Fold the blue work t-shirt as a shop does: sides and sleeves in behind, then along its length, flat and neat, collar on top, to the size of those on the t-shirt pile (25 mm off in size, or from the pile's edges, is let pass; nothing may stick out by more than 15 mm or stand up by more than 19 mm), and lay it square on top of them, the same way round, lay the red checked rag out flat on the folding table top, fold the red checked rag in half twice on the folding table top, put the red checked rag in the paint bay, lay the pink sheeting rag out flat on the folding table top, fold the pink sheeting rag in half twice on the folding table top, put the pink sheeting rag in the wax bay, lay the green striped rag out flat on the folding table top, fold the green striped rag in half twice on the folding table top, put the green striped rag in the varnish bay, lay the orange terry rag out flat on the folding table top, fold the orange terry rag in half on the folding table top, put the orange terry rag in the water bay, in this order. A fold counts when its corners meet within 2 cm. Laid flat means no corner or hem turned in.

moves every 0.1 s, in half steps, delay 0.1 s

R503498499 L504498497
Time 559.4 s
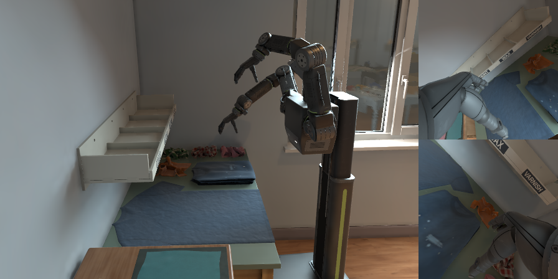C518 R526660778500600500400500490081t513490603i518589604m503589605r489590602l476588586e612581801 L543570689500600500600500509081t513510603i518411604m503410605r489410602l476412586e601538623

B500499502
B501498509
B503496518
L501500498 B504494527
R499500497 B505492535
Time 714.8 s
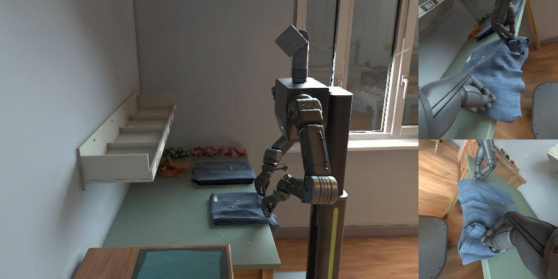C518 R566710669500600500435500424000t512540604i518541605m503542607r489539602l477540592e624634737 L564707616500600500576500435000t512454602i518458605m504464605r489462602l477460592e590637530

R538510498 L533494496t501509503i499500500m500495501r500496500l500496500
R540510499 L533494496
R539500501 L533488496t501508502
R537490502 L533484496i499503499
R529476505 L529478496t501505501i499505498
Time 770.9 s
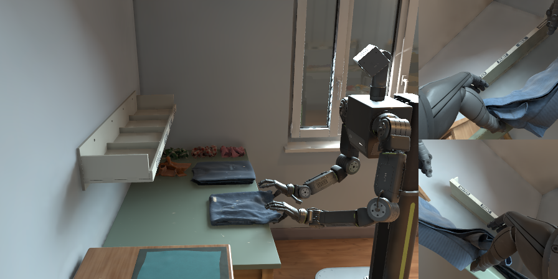C518 R565708668409541490459409495072t513498605i517580607m503585605r490585602l477581590e678683699 L564707615409541506541591497073t513502604i517416605m503416605r489415602l476415588e664678566

R506508501t500503500i500502499m500495500r500495500l500498501 L506508501t500493500r500505500
R506508501i500503498m500495500r500495500l500497501 L504508500t500494500i500504500m500505500r500505500l500501501
R506508501t500503500i500504498m500495500r500495500l500493502 L504508500t500493500i500505500m500505500r500505500l500501501
R506508501t500503500m500495500r500495500l500491501 L504508500t500493500m500505500r500505500l501502501
R506510501t500503500i500508498m500495500r500495500 L506510501t500493500i500505500m500505500r500505500l501504502
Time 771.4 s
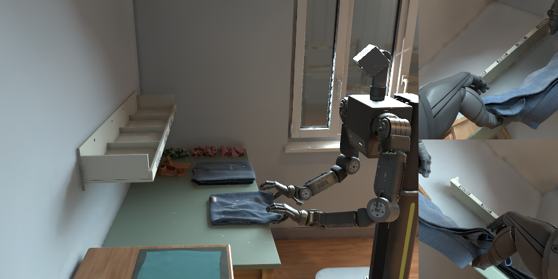C518 R566710668409541491459409495064t513502605i517579607m503577605r490578602l477573592e678683699 L565709615409541506541591498056t513492604i517424605m503424605r489423602l476419589e663678567

R506510501t500503500m500495500r500495500l500495500 L507510499t500495500i501504500m500505500r500505500
R506508501t500503500m500495500r500495500l500495500 L507510499t500496500i501505500m500505500r500505500l500504502
R506506501t500503500m500495500r500495500l500494500 L507508499t500497500i500505500m500505500r500505500l500504501
R506508501t500503500m500495500r500495500l500495500 L506508501t500497500i500505500m500505500r500505500l500504501
R504508500t500503500m500495500r500495500l500495500 L504506500t500497500i500505500m500505500r500505500l500505500
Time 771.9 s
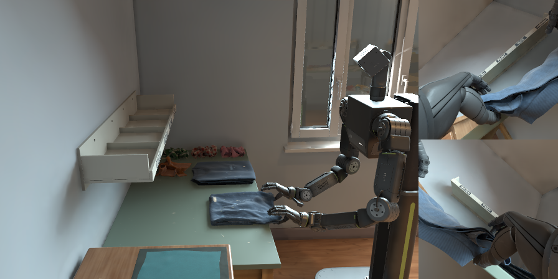C518 R567712668409541491459409495059t513506605i517587605m504569605r490569602l477563592e678683699 L566712615409541506541591498042t513486604i518432605m503432605r490431602l478428592e664678567

Rt500503500m500495500r500495500l500495500 Lt500497500i500505500m500505500r500505500l499502500
R502502501t500503500m500495500r500495500l500495500 Lt500497500i500505500m500505500r500505500l499500499
Rt500503500m500495500r500495500l500495500 Lt500497500i500505500m500505500r500505500l499498499
Rt500503500m500495500r500495500l500495500 Lt500497500i500505500m500505500r500505500l499498498
Rt500504500m500495500r500495500l500495500 Lt500497500i500505500m500505500r500505500
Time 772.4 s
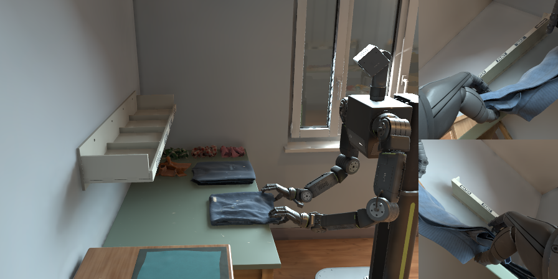C518 R567713668409541490459409495052t513510605i517587605m504562605r490562602l477557592e678683699 L566712615409541506541591497031t513482604i518439605m504439605r490438602l477431593e663678568

Rt500504500m500495500r500495500l500495500 Lt500497500i500505500m500505500r500505500l500494498
Rt500504500m500495500r500495500l500495500 Lt500497500i500505500m500505500r500505500
Rt500505500m500495500r500495500l500495500 Lt500496500i500505500m500505500r500505500
Rm500495500r500495500l500495500 Li500505500m500505500r500505500
Rt500505500m500495500r500495500l500495500 Lt500496500i500506500m500505500r500505500
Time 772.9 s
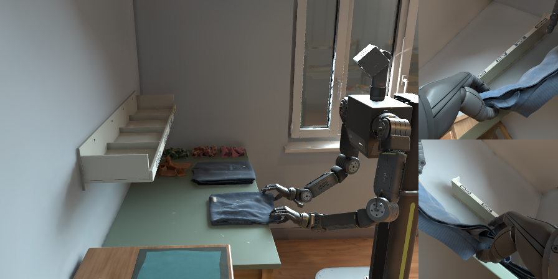C518 R567713668409541491459409495042t513516605i517587605m504554605r490555602l477549592e678683699 L566712615409541506541591497019t513478604i518446606m504446605r490445602l477425591e663678568

Rt500505500m500495500r500495500l500495500 Lt500496500i500506500m500505500r500505500
Rt500506500m500495500r500495500l500495500 Li500506500m500505500r500505500
Rt500506500m500495500r500495500l500495500 Lt499496500i500506500m500505500r500505500
Rt500506500m500495500r500495500l500495500 Lt499496500i500507500m500505500r500505500
Rt500505500m500495500r500495500 Lt499495500i500507499m500506500r500505500
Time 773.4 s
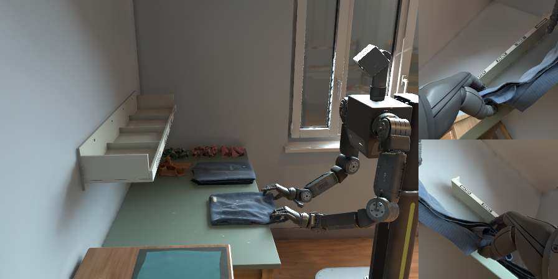C518 R567713668409541491459409495031t513523605i517587605m504547606r490547602l477541592e678683699 L566712615409541506541591497010t513475605i518453606m503452606r490453602l477425591e663678567

Rt499506500m500494500r500495500 Lt500494499i500508498m500506499r500506500
Rt499506500m500494500r500495500 Lt500493499m500507499r500506500
Rt500507499m500493499r500494500 Lt500497499i499507498m500508499r500506499
Rt500508499 Lt500488497i499508498m500504498r500505499l500502500
Rt500509499m500496498 Lt502474490i498515494m501507495l500502501
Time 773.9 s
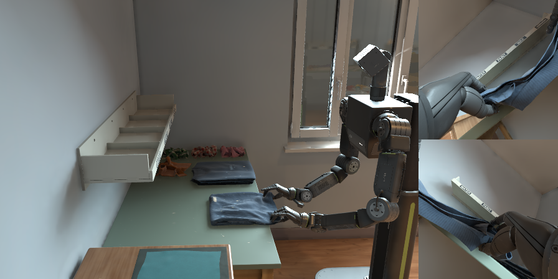C518 R567713668409541491459409495025t513527606i517587605m503543607r489540603l477539592e678683699 L566712615409541506541591497007t513477606i518457606m503457607r489460602l477426591e663678567

Rt501509497i500498501m500495497r500515500l498510501 Lt504462482i497520490m501510493l500503501
Rt502523491i500489503m501490495r500518499l500519500 Lt504461480i497522489m501511493
Rt504534483i500482503m502485493r500515499 Ll500501500
Rt504535480i500481502m502484492
Rt503529482 Lr502507497
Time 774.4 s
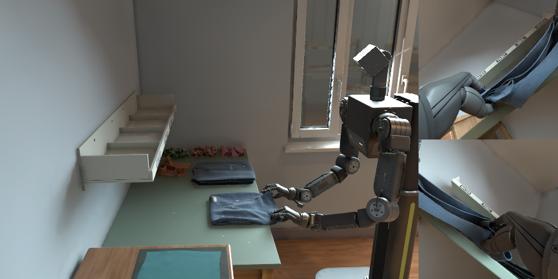C518 R567713668409541491459409495001t518544601i517570608m501546609r489556602l477557592e678683699 L566712615409541506541591497004t513473605i518458606m505457606r489459603l477428592e663678567

Rt500520486i500494499
Rt499518487m503483490
Rt498518488 Ll500501500
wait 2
Rm503485492
hold
Re493500521
Re481498542 Lm499511494
Re471496557
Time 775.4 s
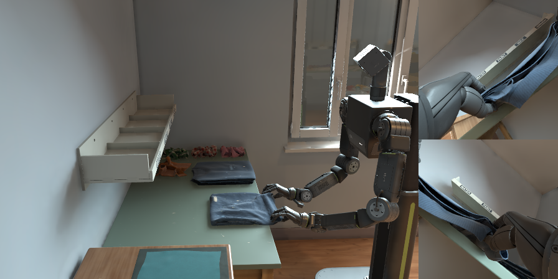C518 R567713668409541490459409495000t520546599i517568609m502544608r489557602l477558592e677683702 L566712614409541506541591497004t514473605i518457606m505457606r489461603l477429592e663678567

Re463492565
R502500501e456488566
Re451486563
R502496501501500498500e461486550 L502496501
R499492502500500496500e478492532 L502490501499500497500
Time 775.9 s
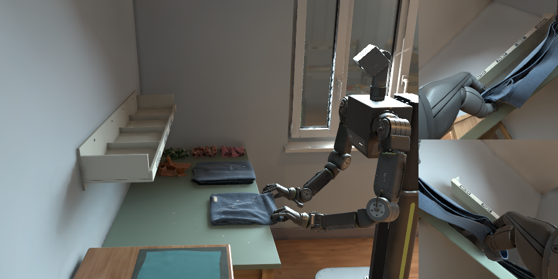C518 R567712668409541491460409495000t520546599i517568609m502544608r489557602l477558592e668681715 L566712615409541506541591497003t514473605i518458606m507457606r489461603l477429592e663678567

R497482501501500494500 L502482501500500496500
R497474501500500491500 L499472502500500491500
R497462501501500489500 L497462501499500488500
R496454500502500486500 L495454502498500486500
R494448499502500486500 L494448499498500486500
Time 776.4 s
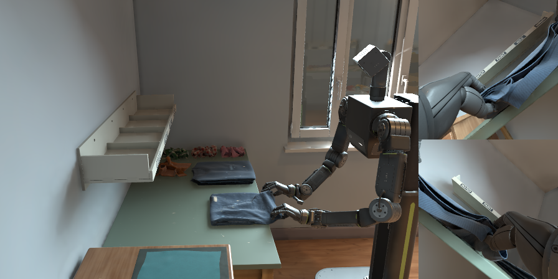C518 R566708668412546491454411495000t520546599i517568609m502543607r489557602l477558592e670681717 L566707615412546506546589497003t514473605i518457606m507457606r489461603l477429592e666677565

R492446498500500485500 L493444501500502485500
R494446499500500485500e532506475 L494444499500502485500
R493444501500500485500e531508466 L496444500499502484500
R495446502500502485500e523506469 L496448500498500486500
R496452500501502487500 L496454500499500488500
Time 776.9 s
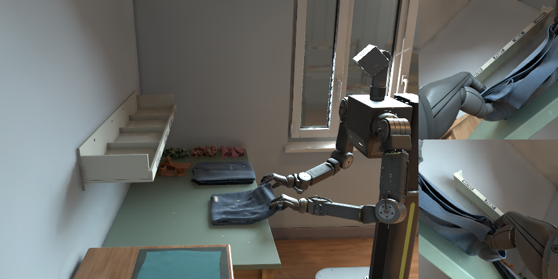C518 R565698668418557492444418494000t520547599i517568609m502542607r489557602l477558592e677682712 L564697615418556506556583496003t514473605i518458606m507458606r489462603l477429592e669677562

R496460498502500492500 L497464501500500491500
R496472498501500494500 L499474502499500493500
R498482499
hold
L502496501
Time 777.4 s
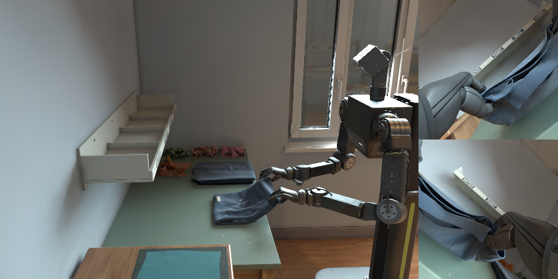C518 R564692668421561492439421494000t520547599i517568609m502542607r489557602l477558592e676682712 L564691615421561506561579496003t514473605i518458606m507458606r489462603l477429592e669676561

hold
hold
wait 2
R502498501500496500500
R504498502499492502500
R503496504497486505500 L500496500
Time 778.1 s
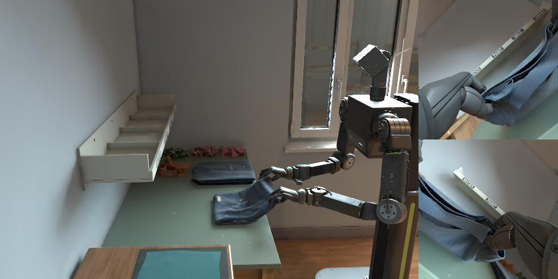C518 R564691668421561490439421492000t520547599i517568609m502541607r489557602l477558592e676682713 L564691615421561506561579496003t514473605i518458606m507458606r489462603l477429592e669676561

R500496504498482510500 L500494500500502500500
R498492504496476514500 L498490499
R498490504495470515500 L498488499
R499486502496466514500 L498484499
R498482504497464512500 L497480501
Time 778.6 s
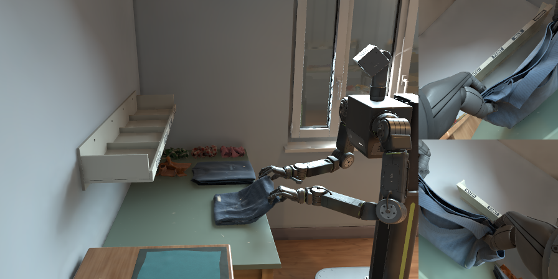C518 R563690668419554476448416485000t521547599i517568609m503541607r489557602l477558592e675681718 L563689615421561506561579495003t514473605i518458606m507458606r489462603l477429592e668676561

R496476505498464510500 L496472500500502500500
R492466507498466510500 L492464498
R488452507498470504500 L490452498501502498500
R485436500499476497500e469478529 L488444497500502496500
R485426491502486490500e526542420 L487438499501502494500
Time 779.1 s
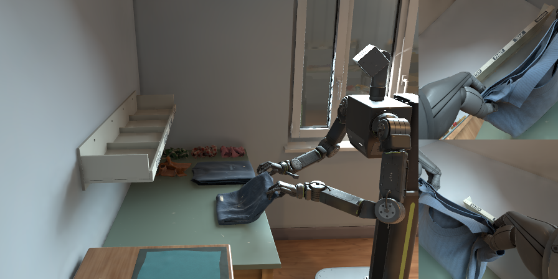C518 R560681668425551457456414474000t521547599i516568609m503540606r489557602l477558592e663671737 L561681615422563507562578494003t514473605i518458606m507458606r489462603l477429592e665674558

R487432494505496485500i500496499e558578328 L487438500500502491500
R489440504510508478500e551574292 L485438500499502488500
R489446510514514474500e516544313 L485436500498502486500
R488442507516518470500e481518356 L484434501497504483500
R484436506515520467500e456502396 L483432503498504481500
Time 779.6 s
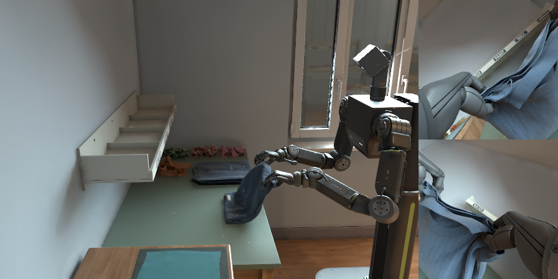C518 R558668667433565464443424470000t521547599i516568608m503540606r489557602l477558592e669683704 L557668614429570508569572493003t514473605i518458606m507458606r489462603l477429592e655669554

R485430504514522469500e439494432 L486430502498504481500
R486428502513520473500e428488460 L490428502497504483500
R488424501510518478500e424484482 L493426501496504485500
R489424499508514482500e421480499 L494424504498504486500
R491424500508512484500e420474511 L492426503498502486500
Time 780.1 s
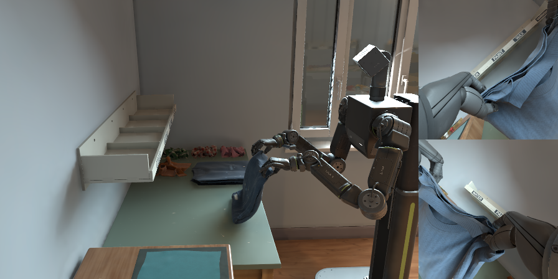C518 R555654668442578478427438473000t521547599i516568608m503540606r489557602l477558592e655681695 L555654615438578508577563490003t514474605i518458606m507458606r489462603l477429592e643661551

R493426501507512486500e418470519 L495426502499502488500
R495426502506512487500e416466525 L493428501499502488500
R496426500505510489500e415460526 L496426500498502490500
R495424497502510490500e407448562 L497426501498502490500
R494422489503506493500e390408641 L498430499498502490500
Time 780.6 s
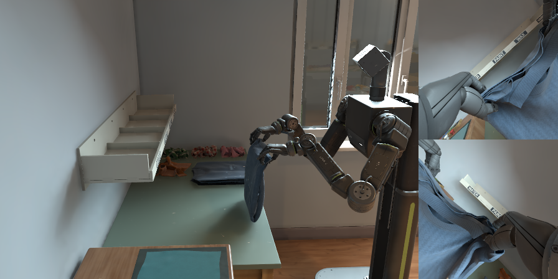C518 R553639667448584485419446476000t521547599i516568608m503540606r489557602l477558592e638673700 L553639615444583508582556488003t514474605i518458605m507458605r489462603l477429592e632653551

R497428492503508493500e381346716 L499432502498502490500
R497436501502510492500e394300722 L498432504498502490500e455444497
R499442513501512489500e422286677 L498430504499502493500e454424485
R500446513498510490500e450314616 L500434500499502493500e461408471
R504448511499508493500e470354570 L500444496e471410469
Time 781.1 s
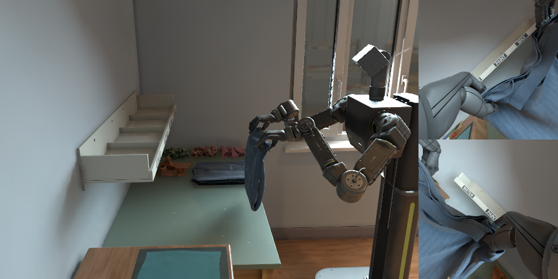C518 R552626667451586491416450481000t521547599i516568608m503540606r489557602l477558592e617639736 L553626615449586508585551486003t514474605i518458605m507458605r489462602l477429592e623641550

R504460506497504496500e484400539 L501456494500502496500e481426475
R503472504e493438521 L502470496e488448483
R501484503498502499500 L503482499
hold
hold
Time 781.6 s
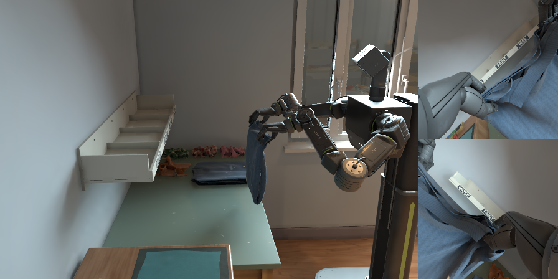C518 R552621668451587491415451483000t521547599i516567609m503540606r489557602l477558592e615625742 L553621615451587508586550486003t514474605i518458605m507458605r489462602l477429592e621631546

hold
hold
hold
R504498500 L504498502
R505498498
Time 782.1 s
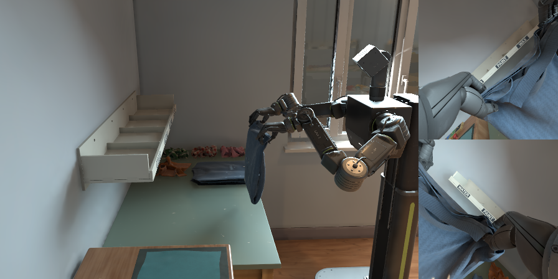C518 R552621667451587491415451483000t521547599i516567609m503540606r489557602l477558592e615625742 L553621615451587508586550486003t514474605i518458605m507458605r489462602l477429592e621631546

hold
hold
hold
hold
R510498502e503488508 L511498501e501486494
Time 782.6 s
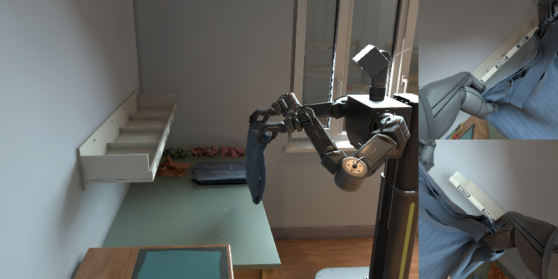C518 R553621667451587491415451483000t521547599i516567609m503540606r489557602l477558592e615625741 L553621615451587508586550486003t514474605i518458605m507458605r489462602l477429592e621631546

R518502504e506478516 L518498500500498500500e502474486
R531504504e510462527 L531500499e507460475
R545508503e512448530 L544502501e513450468
R556510502500502500500e515432534 L555508501500498500500e516432461
R565514502e519418535 L564512501e519416458
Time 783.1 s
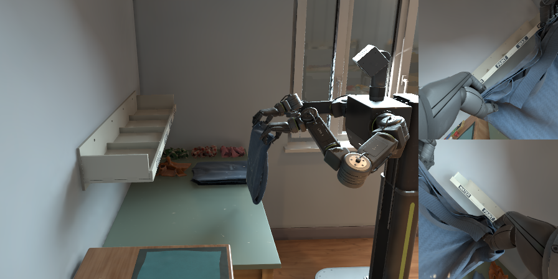C518 R559622668451587491415450483000t521547599i516568609m503540606r489557602l477558592e617617747 L559622615450586508585550487003t514474605i518458605m507458605r489462602l477429592e623623541

R569520503500504500500e516412532 L566518500499496497500e518410462
R565526506e518412522 L564524499499496497500e514408474
R557538507499504497500e515424511 L555534499500494496500e510420483
R546548506500504496500e509440504 L545546499500494496500e505430494
R533558504499506493500e500458496 L533554500499494493500e499448502
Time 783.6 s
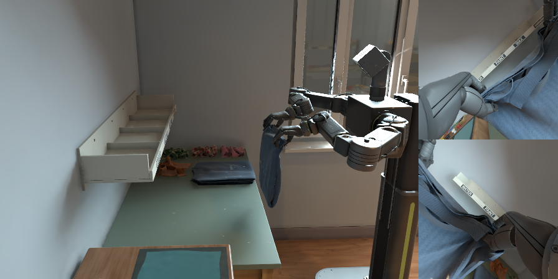C518 R571629668451587492415450486000t521547599i516568609m503540606r489557602l477558592e620601751 L571628615451587506586550490003t514474605i518458605m507458605r489462602l477429592e626605535

R523564502500506491500e494470489 L524560500500496491500e492462507
R517566501500504491500e488482483 L517564501498496490500e491478514
R513568500502504490500e484490482 L513566500499496488500e488492512
R513568500501504487500e483502483 L513568500499496488500e488504512
R512568499501504487500e483512483 L512570499498496486500e485514513
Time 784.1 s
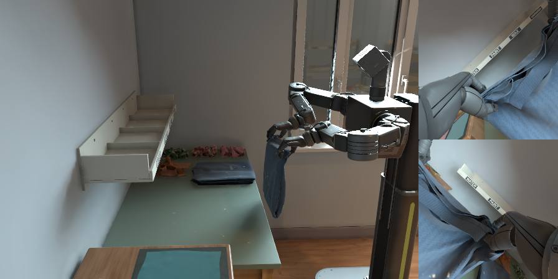C518 R575643669456590494411456488000t521547599i516568609m503540606r489557602l477558592e618597748 L574642615456590504589544492003t514474605i518458605m507458605r489462602l477429592e624601537

R510568498502504486500 L511572501498496486500e485522513
R509568500502504486500 L511572501498496486500e486526511
R506568501502504486500 L508570502500496487500
R505568498500504485500 L507570503500498487500
R505570498500504485500 L505568503500498485500
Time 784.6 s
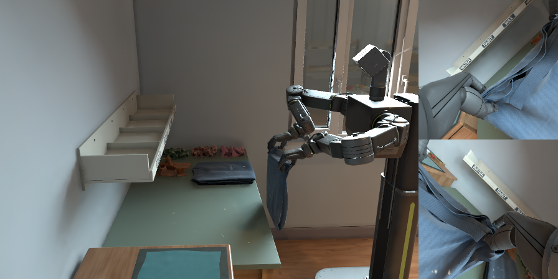C518 R576659669466594496406466491000t521548599i516568609m503540606r489557602l477558592e615602745 L576658616466594502594534494003t514474605i518458605m507458605r489462602l477429592e621607540

R503568499500502485500 L504568500499498484500
R503568499502502486500e487526485 L505568498499498484500e492526512
R501566498502502486500 L504566497498498486500e492524512
R500560500501504487500 L504560497500498487500e492518512
R500552500501502489500 L502552496499496488500
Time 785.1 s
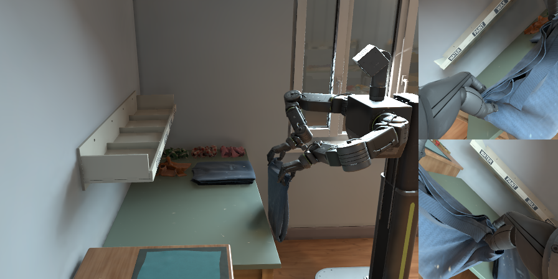C518 R576673668476597498403476492000t521548599i516568609m503540606r489557602l477558592e613608742 L577672615476597501597524496003t514474605i518458605m507458605r490462602l477429592e620612542

R502540501500502491500 L501542498500498491500
R502530501501502494500 L500528500499498493500
L500514500
L502506501
R502502501
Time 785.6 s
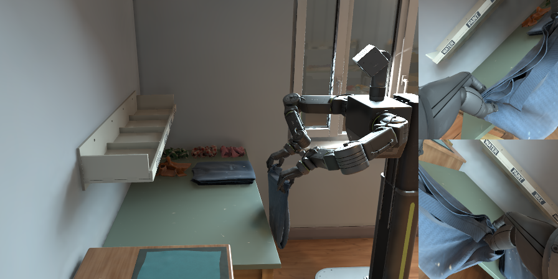C518 R576678668479598499402479493000t521548599i516568609m503540606r489557602l477558592e612611741 L576677615480598500598520497003t514474605i518458605m507458605r490462602l477429592e619614543

hold
hold
hold
L503498499
hold
R502498501
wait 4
B500498500
B500492500
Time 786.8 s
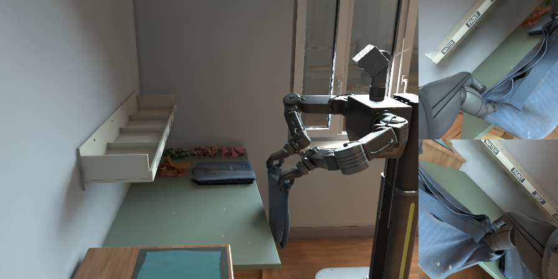C518 R576678669480598499402479493000t521548599i516568609m503540606r489557602l477558592e612612741 L576677615480598500598520497003t514474605i518458605m507458605r490462602l477429592e619615543

B500482500
B500472500
R502500510498500499500 B500463500
B500456500
B500449501
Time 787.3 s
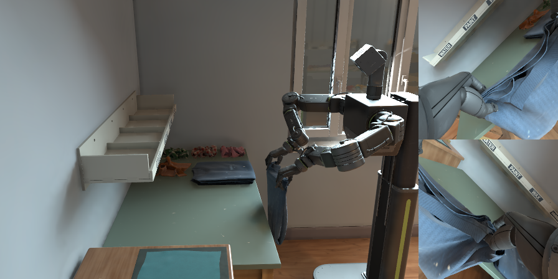C518 R576678684480598499402480493000t521548599i516568609m503540606r489557602l477558592e612612757 L576677631480598500598520497003t514474605i518458605m507458605r490462602l477429592e618615559

B500442501
R502498501 B500437500
B500434500
B500432500
B500431501
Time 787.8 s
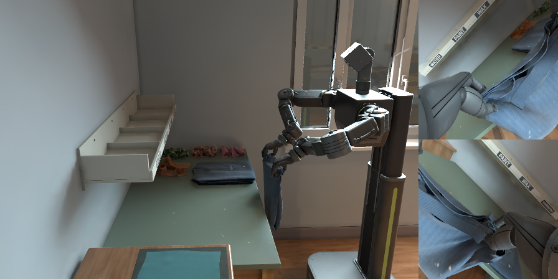C518 R576678714480598498402480492000t521548599i516568609m503540606r489557602l477558592e612611790 L576677660480598500598520497003t514474605i518458605m507458605r490462602l477429592e618615592

B500431501
B500433500
B500436500
B500441500
B500447500
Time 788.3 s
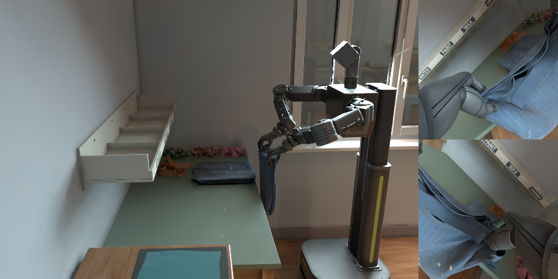C518 R575678753480598498402480492000t521548599i516568609m503540606r489557602l477558592e611611825 L575677699480598500598520497003t514474605i518458605m507458605r490462602l477429592e618615627

B500454500
B500461501
B500470501
B500479500
B500489500
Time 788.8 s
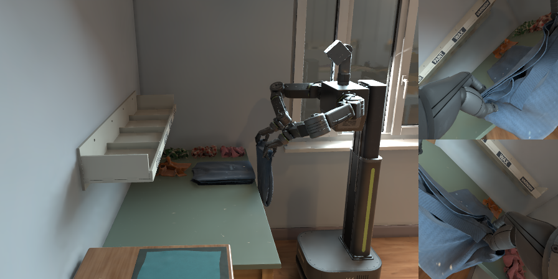C518 R575678771480598498402480492000t521548599i516568609m503540606r489557602l477558592e610612844 L575677718480598500598520497003t514474605i518458605m507458605r490462602l477429592e618615645

hold
hold
hold
hold
hold
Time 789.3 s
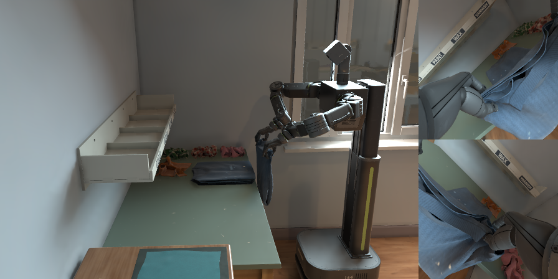C518 R575678771480598498402480492000t521548599i516568609m503540606r489557602l477558592e610612845 L575677718480598500598520497003t514474605i518458605m507458605r490462602l477429592e618615646

hold
hold
hold
hold
hold
